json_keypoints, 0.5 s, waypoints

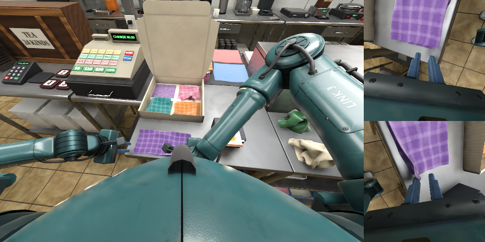R 314 -38 35, 53 -2 -85, 84 -8 53, 20. L 332 233 29, 39 -25 -88, -90 9 -43, 18. Base. Head 0 52. Camera 105 0 500, 62 0 -79, 0 -100 0
{"right": {"points": [250.3, -35.5, 136.8, 297.1, -36.7, 24.5, 330.8, -40.0, 45.7]}, "left": {"points": [285.1, 262.8, 135.5, 315.2, 234.4, 21.3, 349.2, 231.0, 37.3]}, "base": [0.0, 0.0, 0.000], "head": [0.001, 0.908]}

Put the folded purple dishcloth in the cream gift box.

{"right": {"points": [252.8, -48.2, 151.3, 299.7, -49.4, 39.0, 333.4, -52.6, 60.3]}, "left": {"points": [293.5, 281.7, 142.5, 323.5, 253.2, 28.3, 357.5, 249.8, 44.4]}, "base": [-0.2, 0.0, 0.000], "head": [-0.002, 0.906]}
